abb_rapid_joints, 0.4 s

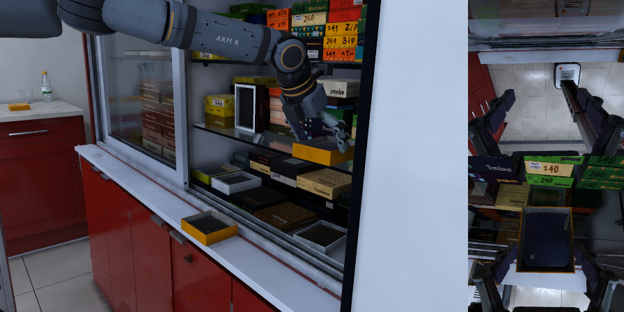R joints -6 66 74 83 -46 -26, 516 -586 274, 57 4 -82, 8 -100 0, 98. L joints -1 136 118 132 -70 20, 402 336 553, 0 0 -100, 0 -100 0, 106. Torso joints 924. Camera -97 -1110 459, 57 78 -26, 81 -59 0
T_ROB_R: MoveAbsJ [-5.6,66.2,74.4,83.2,-45.9,-26.2], vmax, fine, tool0;
T_ROB_R: g_MoveTo 97.8;
T_ROB_L: MoveAbsJ [-0.6,135.9,117.9,132.0,-69.8,20.4], vmax, fine, tool0;
T_ROB_L: g_MoveTo 106.0;
Set_torso [923.6];

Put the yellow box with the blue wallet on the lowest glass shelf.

T_ROB_R: MoveAbsJ [14.8,46.6,68.5,55.8,-55.9,-19.9], vmax, fine, tool0;
T_ROB_R: g_MoveTo 95.0;
T_ROB_L: MoveAbsJ [-0.3,135.4,118.1,131.6,-70.0,20.6], vmax, fine, tool0;
